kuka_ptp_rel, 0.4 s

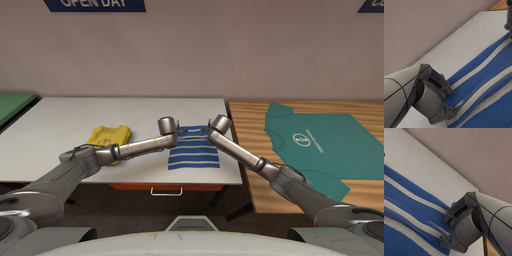R joints 28 25 -47 98 7 -76 56, 643 -121 840, 0 0 -100, 100 0 0, 26, tips 15 29 134, 25 72 135, 7 72 136, -11 72 131. L joints 40 34 -67 101 13 -74 77, 634 101 841, 0 1 -100, -100 -1 0, 26, tips 15 -30 134, 25 -72 135, 7 -72 135, -11 -72 131. Torso joints 807. Base. Head 0 50. Camera 133 0 1501, 64 0 -77, 0 -100 0

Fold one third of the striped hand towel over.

R: PTP_REL {A1 -0.02, A2 -0.11, A3 -0.06, A4 -0.53, A5 -0.08, A6 0.46, A7 -0.01}
R: GRIP(25.9)
L: PTP_REL {A1 -0.15, A2 -0.13, A3 -0.07, A4 -0.39, A5 -0.18, A6 0.33, A7 -0.01}
L: GRIP(26.6)
